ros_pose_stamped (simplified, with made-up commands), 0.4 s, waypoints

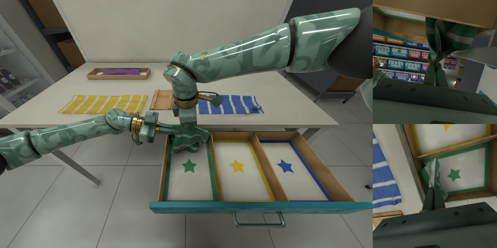R 544 -17 856, 9 -12 -99, -100 0 -9, 3. L 549 40 832, 1 -97 -24, 100 -1 7, 5. Base. Head 0 46. Camera 234 0 1190, 70 0 -72, 0 -100 0
right_pose: {position: {x: 0.5440, y: -0.0172, z: 0.8558}, orientation: {x: 0.703, y: -0.708, z: 0.076, w: 0.009}}
right_gripper: {position: 0.0033}
left_pose: {position: {x: 0.5486, y: 0.0400, z: 0.8321}, orientation: {x: 0.573, y: 0.539, z: -0.419, w: 0.454}}
left_gripper: {position: 0.0047}
base: {forward: 0.0000, left: 0.0000, turn_left: 0.000}
head: {pan: -0.001, tilt: 0.797}

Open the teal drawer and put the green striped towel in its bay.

right_pose: {position: {x: 0.4778, y: -0.0201, z: 0.8273}, orientation: {x: 0.695, y: -0.709, z: 0.113, w: -0.028}}
right_gripper: {position: 0.0000}
left_pose: {position: {x: 0.4844, y: 0.0391, z: 0.8028}, orientation: {x: 0.594, y: 0.515, z: -0.388, w: 0.481}}
left_gripper: {position: 0.0061}
base: {forward: 0.0001, left: 0.0002, turn_left: 0.000}
